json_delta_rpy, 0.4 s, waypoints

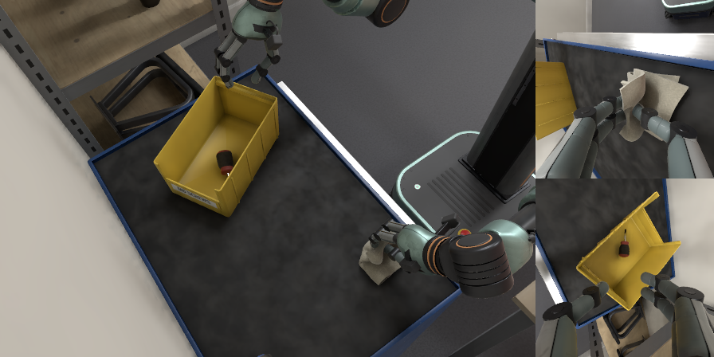R 708 -231 192, 45 4 -89, 88 -18 44, 43, tips 0 -31 145, 12 30 147, -12 30 147. L 663 143 51, 8 -62 -78, -10 78 -62, 2, tips 0 17 143, 12 -1 146, -12 -2 148. Camera 961 331 878, -21 -44 -87, -83 56 -8

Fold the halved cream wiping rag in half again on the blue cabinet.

{"right": {"position": {"x": 0.0, "y": 0.1, "z": 0.0}, "index": {"index_x": 0.0, "index_y": 0.1, "index_z": -0.1}, "middle": {"middle_x": 0.0, "middle_y": 0.1, "middle_z": -0.1}}, "left": {"position": {"x": -2.0, "y": 12.5, "z": -3.0}, "rotation": {"roll": -1.5, "pitch": -0.2, "yaw": 0.0}, "grip": 0.00, "thumb": {"thumb_x": 0.0, "thumb_y": -26.9, "thumb_z": -13.8}, "index": {"index_x": 0.0, "index_y": 20.8, "index_z": -13.1}, "middle": {"middle_x": 0.0, "middle_y": 26.5, "middle_z": -16.3}}}
